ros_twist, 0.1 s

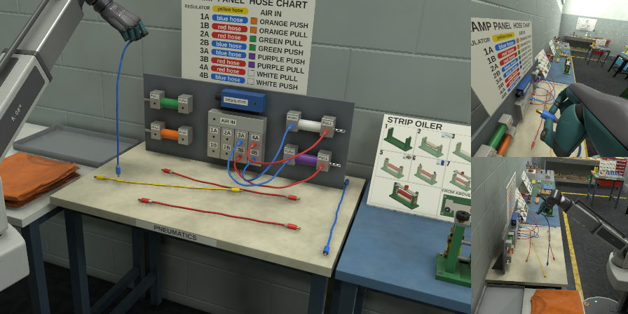R 722 72 465, 50 5 -86, 0 -100 -5, 0, tips 17 36 105, 19 58 102, 7 32 69, -8 29 63, -17 31 55. Base. Camera -456 -975 719, 80 46 -38, 51 -86 4

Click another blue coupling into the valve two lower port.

twist: {linear: {x: 0.000, y: 0.000, z: 0.000}, angular: {x: 0.00, y: 0.00, z: 0.00}}
gripper: {position: 0.000}
thumb: {thumb_x: 0.000, thumb_y: 0.000, thumb_z: 0.000}
index: {index_x: 0.000, index_y: 0.000, index_z: 0.000}
middle: {middle_x: 0.000, middle_y: 0.000, middle_z: 0.000}
ring: {ring_x: 0.000, ring_y: 0.000, ring_z: 0.000}
little: {little_x: -0.004, little_y: 0.000, little_z: 0.009}
cmd_vel: {linear: {x: 0.000, y: 0.000}, angular: {z: 0.00}}
